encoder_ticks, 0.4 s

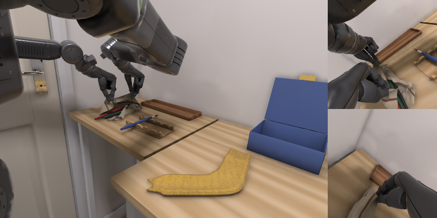R joints 67 37 -65 76 32 -94 86, 599 -336 85, -2 -1 -100, 57 -82 0, 0, tips 16 43 126, 25 54 126, 7 48 126, -10 43 56, -22 42 51. L joints 77 -9 -89 58 64 -42 18, 523 -237 84, 7 -12 -99, -57 81 -14, 0, tips 16 -38 126, 25 -48 125, 4 -47 125, -10 -43 56, -22 -42 51. Torso joints 328. Base. Camera -242 -285 273, 93 -22 -30, -22 -97 3
2812,2473,1304,2913,2414,982,3026,0,16,43,126,25,54,126,7,48,126,-10,43,56,-22,42,51,2924,1948,1040,2708,2781,1573,2252,0,16,-38,126,25,-48,125,4,-47,125,-10,-43,56,-22,-42,51,328,0,0,2048

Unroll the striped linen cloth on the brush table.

2816,2440,1331,2879,2397,1044,3057,0,16,62,119,22,44,123,5,40,122,-10,43,56,-21,41,51,2955,1954,1026,2694,2736,1559,2249,0,16,-58,119,22,-41,122,5,-40,121,-10,-43,56,-21,-42,51,328,0,0,2048
